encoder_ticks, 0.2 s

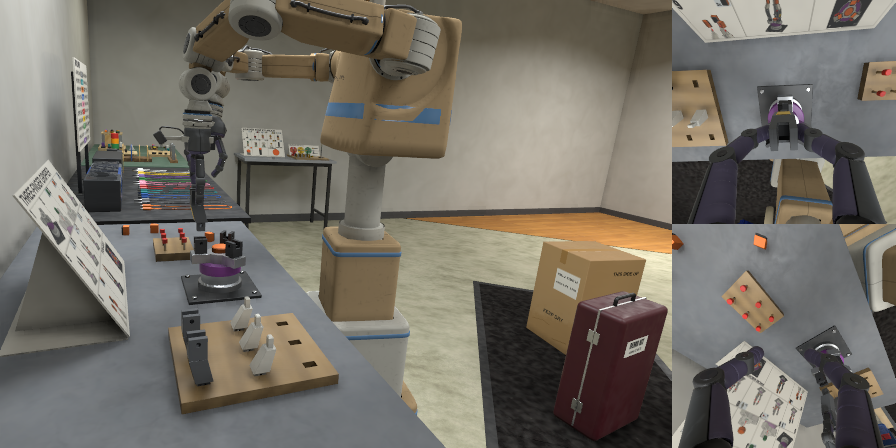R joints 87 22 -90 92 -76 -4 8, 428 -124 243, 10 20 -97, -88 48 1, 47, tips 0 -32 146, 0 32 147. L joints 99 7 -115 80 -68 13 -95, 427 133 221, 0 1 -100, 20 -98 -1, 21, tips 0 19 145, 0 -19 145. Torso joints 665. Base. Camera 355 1137 422, -23 -94 -24, -97 22 8
3042,2298,1029,3093,1180,2000,2134,47,0,-32,146,0,32,147,3178,2125,736,2954,1272,2197,965,21,0,19,145,0,-19,145,665,0,0,2048

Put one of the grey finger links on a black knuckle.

3042,2298,1029,3094,1180,2000,2135,47,0,-32,146,0,32,147,3168,2122,733,2949,1280,2187,964,6,0,-8,131,0,20,123,665,0,0,2048
